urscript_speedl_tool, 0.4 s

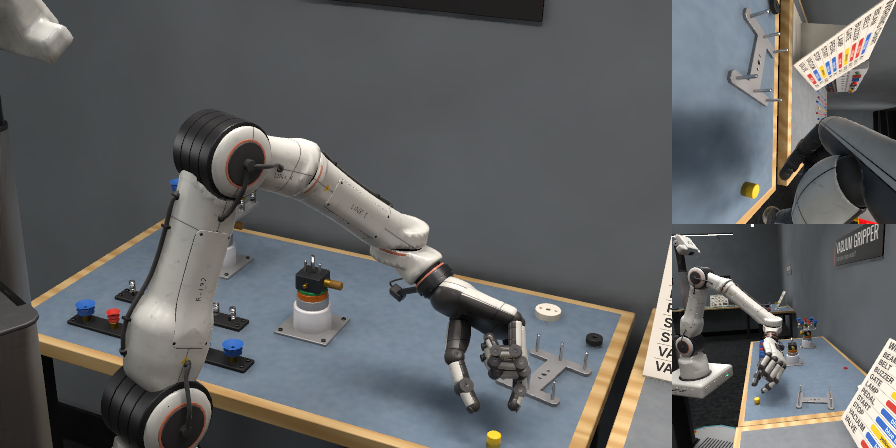R 257 842 1231, 6 71 -70, 99 4 13, 25, tips 22 34 176, 22 99 178, 9 62 106, -14 57 94, -30 56 84. Camera 917, 1 41 91, 100 -1 0

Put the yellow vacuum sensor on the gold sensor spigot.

speedl(in_tool([0.020, 0.006, 0.061, 0.00, -0.17, 0.12]), a=5)
rq_move(209)
set_thumb([0.000, 0.000, 0.000])
set_index([0.000, 0.000, 0.000])
set_middle([0.000, 0.000, 0.000])
set_ring([0.000, 0.000, 0.000])
set_little([0.000, 0.000, 0.000])
